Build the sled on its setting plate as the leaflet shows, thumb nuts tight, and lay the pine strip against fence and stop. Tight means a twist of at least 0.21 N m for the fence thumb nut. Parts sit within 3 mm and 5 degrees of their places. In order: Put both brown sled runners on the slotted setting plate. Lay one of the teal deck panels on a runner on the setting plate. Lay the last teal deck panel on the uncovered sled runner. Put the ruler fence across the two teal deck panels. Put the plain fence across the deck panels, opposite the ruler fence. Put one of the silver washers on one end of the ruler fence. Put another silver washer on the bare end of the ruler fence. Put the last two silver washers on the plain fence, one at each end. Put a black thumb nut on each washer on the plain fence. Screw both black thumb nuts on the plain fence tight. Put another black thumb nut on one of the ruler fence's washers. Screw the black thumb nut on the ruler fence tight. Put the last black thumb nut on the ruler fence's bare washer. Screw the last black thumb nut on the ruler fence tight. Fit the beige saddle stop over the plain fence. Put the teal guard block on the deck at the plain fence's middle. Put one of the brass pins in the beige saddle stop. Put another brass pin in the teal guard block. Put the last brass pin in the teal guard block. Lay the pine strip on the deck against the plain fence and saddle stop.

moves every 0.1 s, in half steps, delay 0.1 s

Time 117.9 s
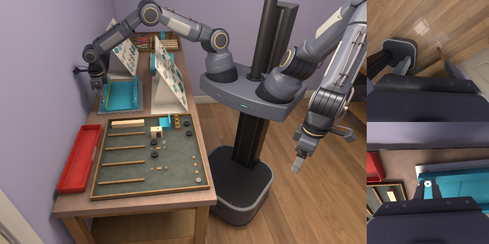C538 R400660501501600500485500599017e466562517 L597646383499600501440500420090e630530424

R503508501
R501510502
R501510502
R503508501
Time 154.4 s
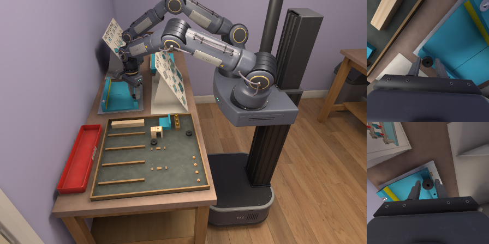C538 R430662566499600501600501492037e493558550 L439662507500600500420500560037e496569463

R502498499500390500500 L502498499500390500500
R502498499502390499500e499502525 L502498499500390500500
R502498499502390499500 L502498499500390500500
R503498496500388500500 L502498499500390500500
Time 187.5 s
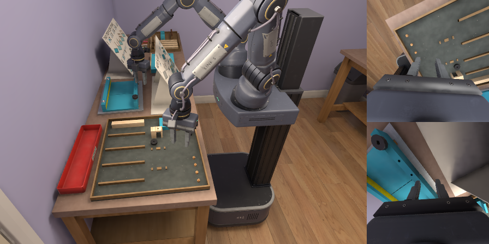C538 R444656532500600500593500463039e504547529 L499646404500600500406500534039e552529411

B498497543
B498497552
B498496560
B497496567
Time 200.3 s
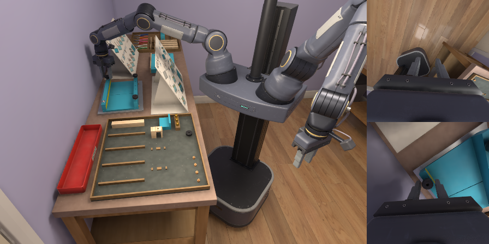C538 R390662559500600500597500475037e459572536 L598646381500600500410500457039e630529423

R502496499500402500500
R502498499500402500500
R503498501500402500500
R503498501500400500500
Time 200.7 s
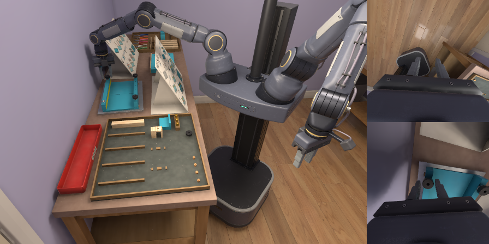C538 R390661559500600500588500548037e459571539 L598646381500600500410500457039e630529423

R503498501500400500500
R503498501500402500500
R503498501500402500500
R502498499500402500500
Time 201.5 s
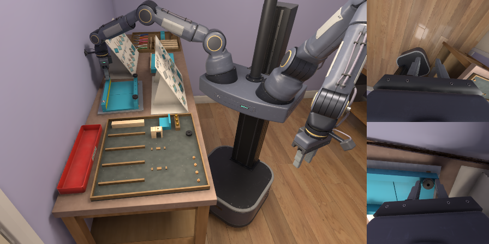C538 R390661559500600500459500591037e460570546 L598646381500600500410500457039e630529423

R502498499500480500500
hold
R502498499500500500483
hold
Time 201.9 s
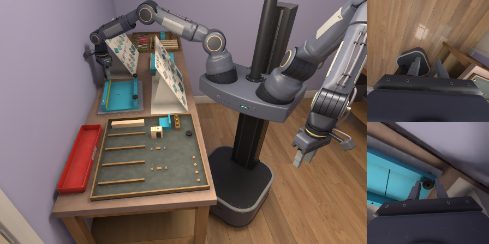C538 R390661559500600500437500577037e461570547 L598646381500600500410500457039e630529423

hold
hold
hold
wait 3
R504496498498542501500
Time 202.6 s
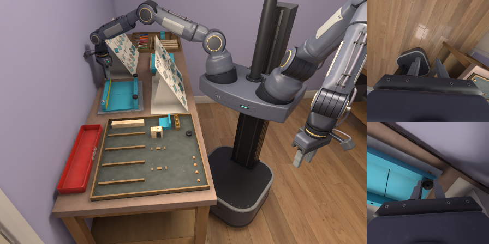C538 R390661559500600501437499577028e461570547 L598646381500600500410500457039e630529423

R504498498498584501500
R504498498498600501500
R504498498498602501500
R504498498497600499500
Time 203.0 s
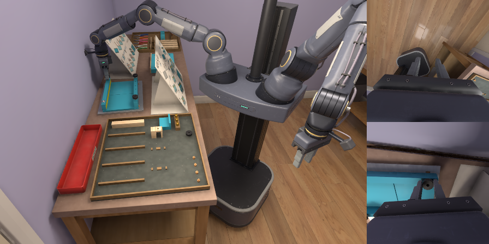C538 R390661560499600500481499598028e460569545 L598646381500600500410500457039e630529423

R504498498497602499500
R504498498498600501500
R504498498498600501500
R504498498498598501500
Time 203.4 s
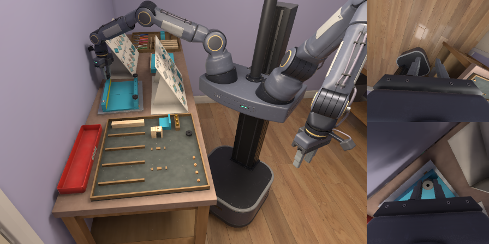C538 R390662560500600501553500585028e460570542 L598646381500600500410500457039e630529423

R503498496498602501500e496506478
R503498496498600501500
R503498496498600501500
R503498496498600501500
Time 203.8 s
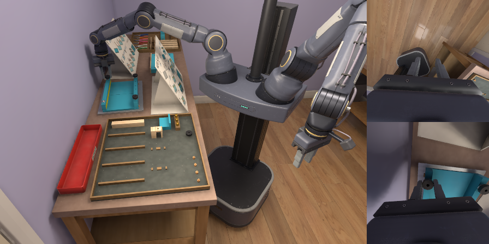C538 R390662560500600501596500527028e459571538 L598646381500600500410500457039e630529423

R503498496498594501515
R503498496498558501509
R501498497499522503500
hold
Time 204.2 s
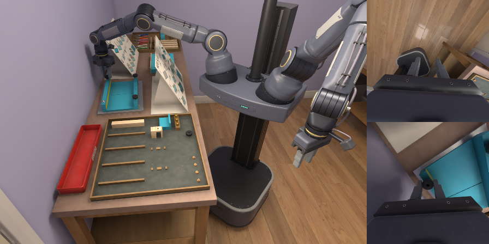C538 R390662560500600500594500466029e458572535 L598646381500600500410500457039e630529423

hold
hold
hold
hold
R503498501500458500500
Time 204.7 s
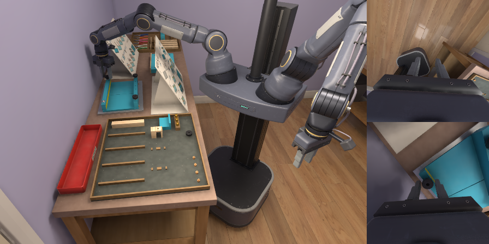C538 R390662559499600500593501464037e459572535 L598646381500600500410500456039e630529423

R503498501500418500500
R503496501500402500500
R503496501500400500500
R503498501500400500500
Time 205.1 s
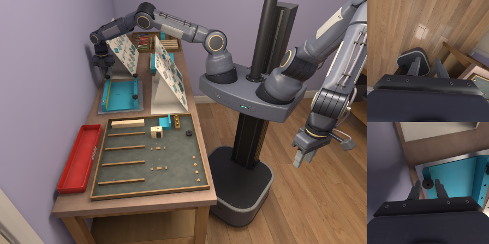C538 R390662559500600500599500512037e459571538 L598646381500600500410500457039e630529423

R503498501500400500500
R503498501501400502500
R502498499501402502500
R503498501500398500500
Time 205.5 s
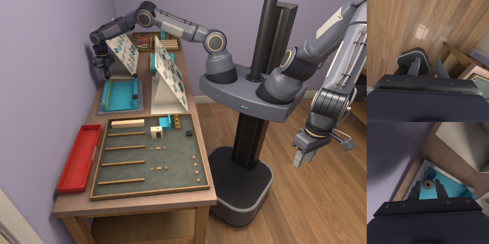C538 R390662559500600500565501576037e460570541 L598646381500600500410500457039e630529423

R503498501500400500500
R503498501500400500500
R503498501501402502500
R503498501501400502500
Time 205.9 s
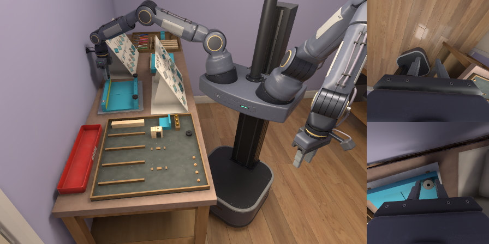C538 R390662559500600499495501600037e460570544 L598646381500600500410500457039e630529423

R503498501502408499500
R503498501502444499500
R502498499500480500500
hold
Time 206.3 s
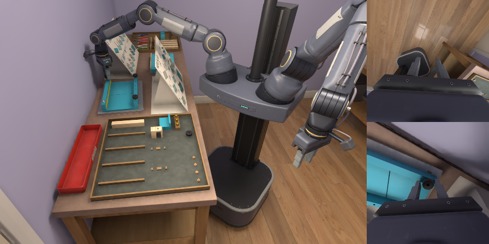C538 R390662559500600500438500579037e461570547 L598646381500600500410500457039e630529423

R502498499500500500483
hold
hold
hold
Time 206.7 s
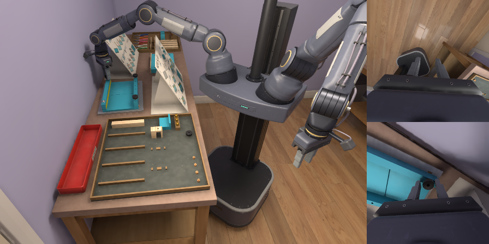C538 R390662559500600500437500577035e461570547 L598646381500600500410500457039e630529423

hold
hold
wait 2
R504498498498542501500
R504498498498584501500
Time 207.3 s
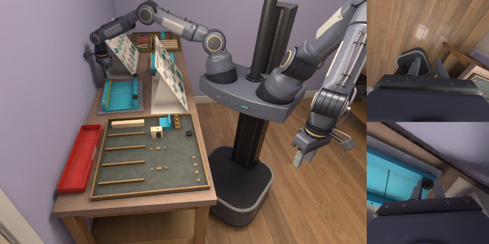C538 R390662559500600500440500580028e461570547 L598646381500600500410500457039e630529423

R504498498500598500500
R504498498498602501500
R504498498498602501500
R504498498500602500500
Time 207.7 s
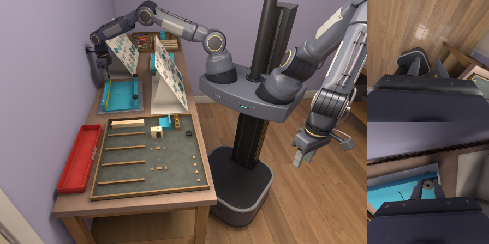C538 R390662560500600500508500600028e460570544 L598646381500600500410500457039e630529423

R504498498498600501500
R504498498498600501500
R504498498498600501500
R503498496498602501500
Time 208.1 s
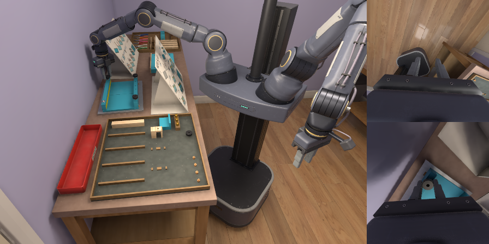C538 R390662560500600500573500568028e460570541 L598646381500600500410500457039e630529423

R503498496498602501500
R503498496498602501500
R503498496498602501500
R503498496498594501515e497508479
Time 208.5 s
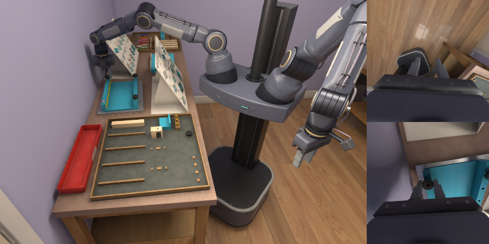C538 R390662560500600500600500499028e459571538 L598646381500600500410500457039e630529423

R503498496498560501509
hold
hold
hold
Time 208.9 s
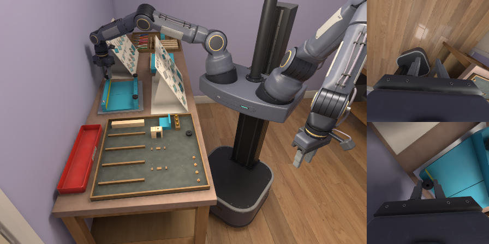C538 R391662559500600500593500464035e458572535 L598646381500600500410500457039e630530423

hold
hold
hold
R501498502500460500500
R501498502500418500500
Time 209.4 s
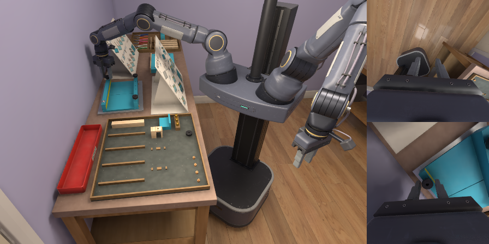C538 R390662559500600500595500467037e459572535 L598646381500600500410500456039e630530423

R503496501501400502500
R503496501501400502500
R503498501500400500500
R503498501500402500500
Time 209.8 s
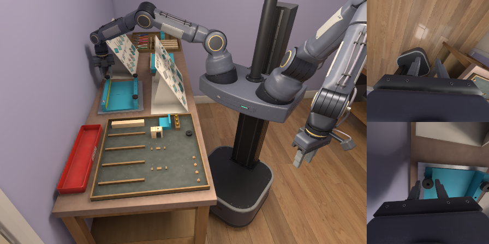C538 R390662559500600500592501539037e459571538 L598646381500600500410500457039e630530423

R503498501500400500500
R503498501500400500500
R501498502501400502500
R503498501501402502500
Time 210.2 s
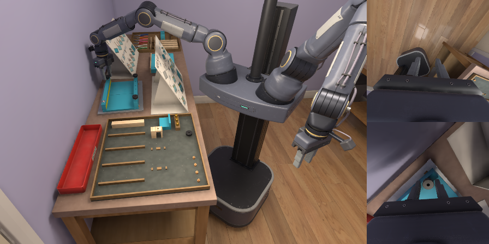C538 R390662559500600500540500592037e460570542 L598646381500600500410500457039e630530423

R502498499500402500500
R503498501502400499500
R503498501500402500500
R502498499500406500500
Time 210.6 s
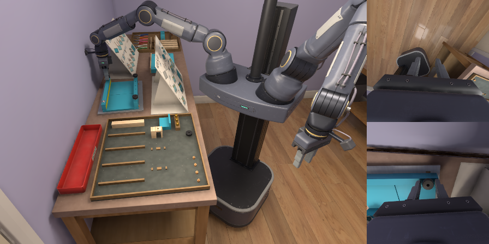C538 R390662559500600500467500595037e460570545 L598646381500600500410500457039e630530423

R503498501500442500500
hold
hold
R503498501501500502483
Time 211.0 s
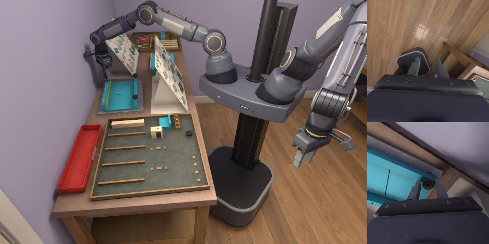C538 R390662559500600500437500577037e460570547 L598646381500600500410500457039e630530423

hold
hold
R502496499
hold
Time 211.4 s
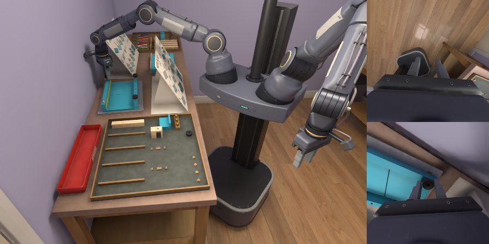C538 R390662560499600500437499577029e461570547 L598646381500600500410500457039e630530423

hold
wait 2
R502496499500542500500
R502496499498584501500
R504496498498598501500
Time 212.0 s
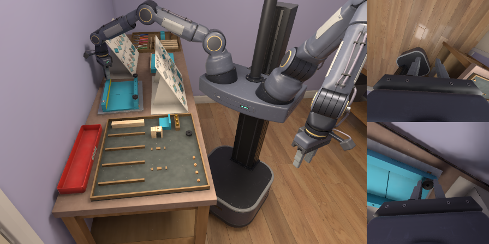C538 R390662560500600500446499584028e460570546 L598646381500600500410500457039e630530423

R504496498499600498500
R504498498497600499500
R504498498498598501500
R504498498498600501500
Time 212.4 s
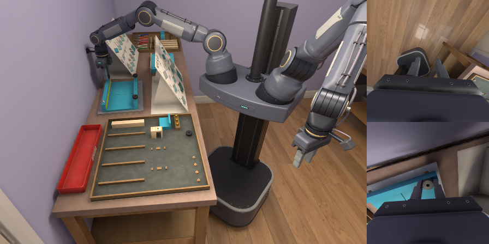C538 R390662560500600500518500598028e460570543 L598646381500600500410500457039e630530423

R504498498498600501500
R504498498498600501500
R504498498498600501500
R504498498498600501500
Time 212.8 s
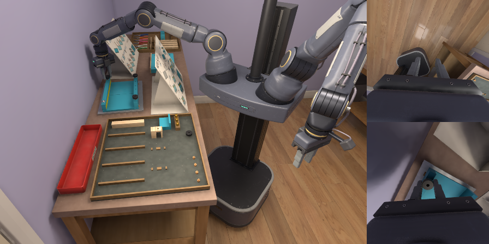C538 R390662560500600500580500560028e459571540 L598646381500600500410500457039e630530423

R504498498498600501500
R502498499498600501500
R501498497498594501515
R501498497498556501509
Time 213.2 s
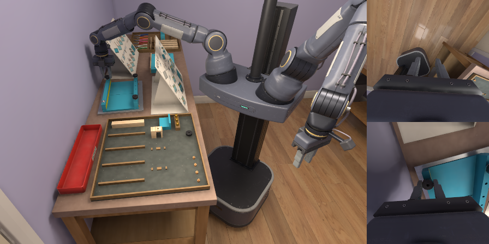C538 R390662560500600500599500489028e459572537 L598646381500600500410500457039e630530423

R501498497499520503500
R503498501501504502500
hold
hold
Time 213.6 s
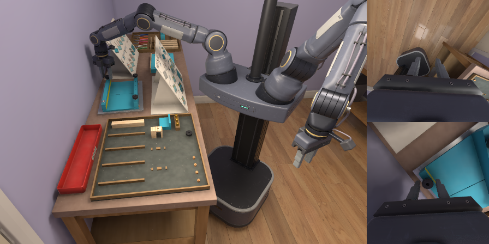C538 R390662559500600500593500464037e459572536 L598646381500600500410500456039e630530423

hold
hold
R503496501500458500500
R503498501500416500500
R503498501500400500500
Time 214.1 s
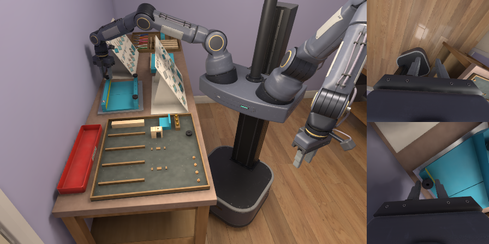C538 R390662559500600500597500475037e459572536 L598646381500600500410500457039e630530423

R503498501500400500500
R503498501500402500500e501498506
R503498501500400500500
R502498499500400500500
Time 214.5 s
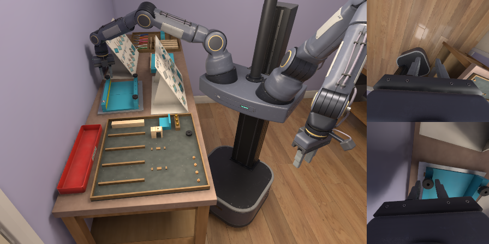C538 R390662559500600500588500547037e459571539 L598646381500600500410500457039e630529423

R501498502500400500500
R503498501500400500500
R503498501501400502500
R502496499501400502500
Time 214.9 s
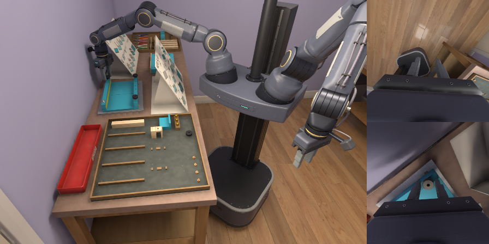C538 R390662559500600500532500595037e460570542 L598646381500600500410500457039e630529423

R503496501500400500500
R503498501500402500500
R503498501500408500500
R503498501500444500500
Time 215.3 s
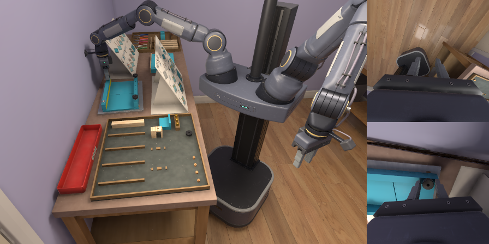C538 R390662559500600500458500591037e460570546 L598646381500600500410500457039e630529423

R503498501500480500500
hold
R502498499500500500483
hold
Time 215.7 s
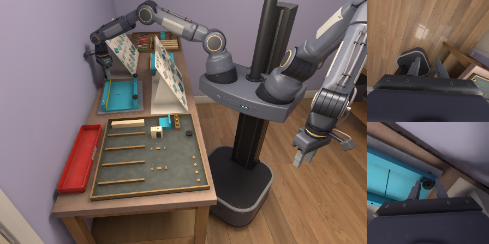C538 R390662559500600500437500578037e460570547 L598646381500600500410500457039e630529423

hold
R503498501
hold
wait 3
R504498498500542500500
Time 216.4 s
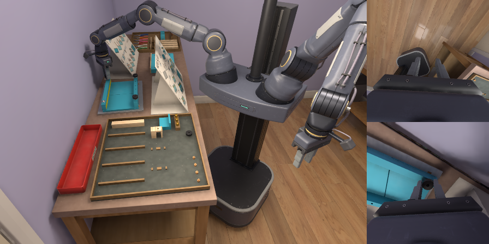C538 R390662559500600500437500577028e460570547 L598646381500600500410500457039e630529423

R504498498500584500500
R504498498500600500500
R504498498500600500500
R504498498500600500500
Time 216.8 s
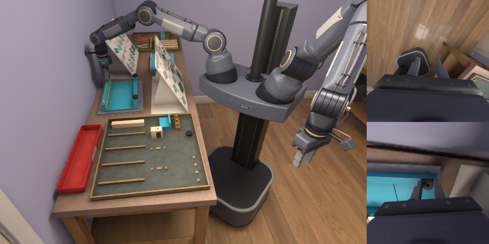C538 R390662560500600500480500598028e460570544 L598646381500600500410500457039e630529423

R504498498498602501500
R504498498498600501500
R504498498500600500500
R504498498498602501500
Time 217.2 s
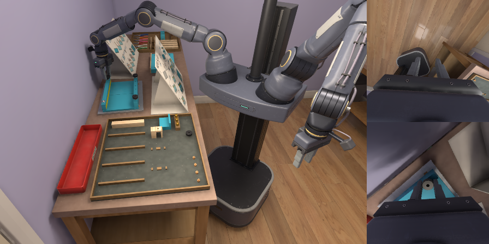C538 R390662560500600500552500586028e459570541 L598646381500600500410500457039e630529423

R503498496498600501500
R503498496500600500500
R503498496498602501500
R503498496498600501500
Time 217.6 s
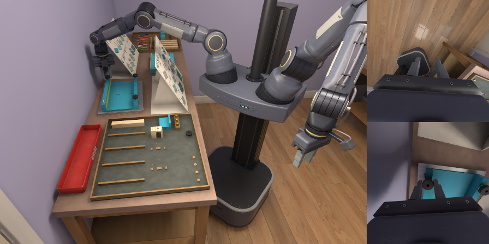C538 R390662560500600501596500527028e459571538 L598646381500600500410500457039e630529423

R503498496498594501514
R503498496498558501509
R503498496498524501500
hold
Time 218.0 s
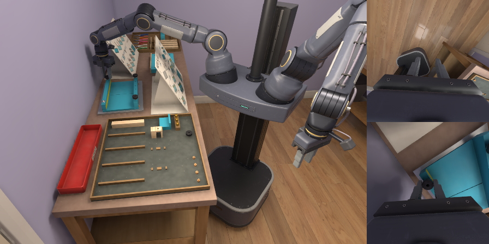C538 R390662560500600500594500466028e459572536 L598646381500600500410500457039e630529423

hold
hold
hold
R501498502
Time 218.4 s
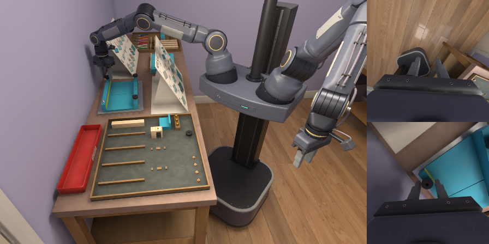C538 R391662559500600500593500464037e459572536 L598646381500600500410500456039e630529423

hold
hold
hold
R503498501500458500500
R503498501500416500500
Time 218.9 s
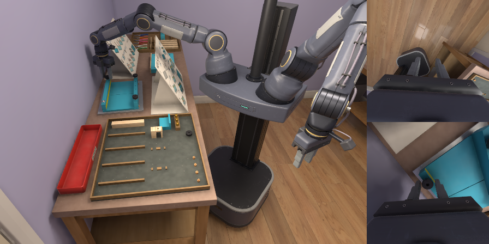C538 R390662559500600500593500464037e458572536 L598646381500600500410500457039e630529423

R503496501501400502500
R502496499501402502500
R502498499500400500500
R501498502500400500500
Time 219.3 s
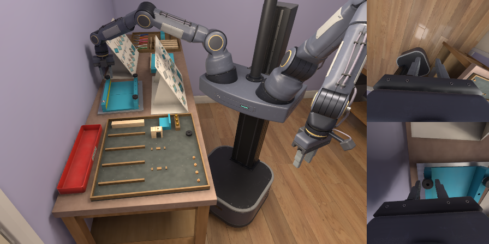C538 R391662559499600500595501531037e459571539 L598646381500600500410500457039e630529423

R501498502500402500500
R503498501500400500500
R503498501501402502500
R502498499501400502500
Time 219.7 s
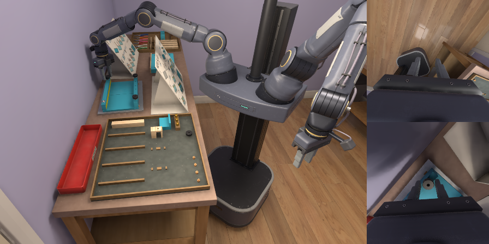C538 R390662559500600500549500587037e459571542 L598646381500600500410500457039e630529423

R503498501500402500500
R503498501500402500500e501502506
R503498501500400500500
R504498498500408500500
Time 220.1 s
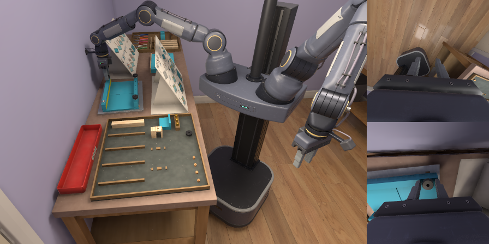C538 R390662560500600500476500597037e460570545 L598646381500600500410500457039e630529423

R503498501500444500500
R503498501501480502500
hold
R502496499500500500483
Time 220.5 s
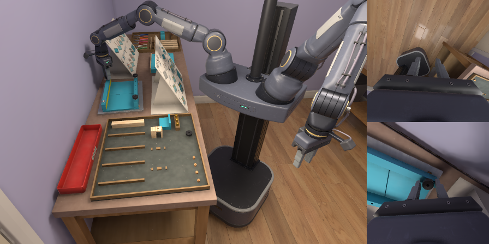C538 R390662559500600500437500577037e460570546 L598646381500600500410500457039e630529423

hold
hold
hold
hold
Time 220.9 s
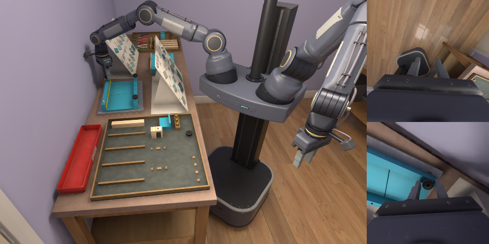C538 R390662559500600500437500577037e460570546 L598646381500600500410500457039e630529423

hold
hold
hold
R504498498500542500500
R504498498500584500500
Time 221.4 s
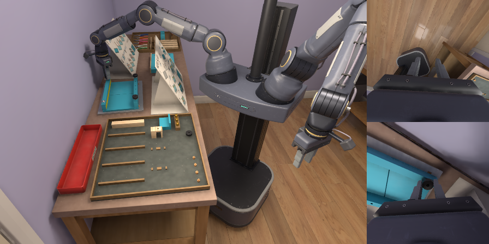C538 R390662559500600500440500580028e460570546 L598646381500600500410500457039e630529423

R504498498500598500500
R504498498500598500500
R504498498500600500500
R504498498498602501500
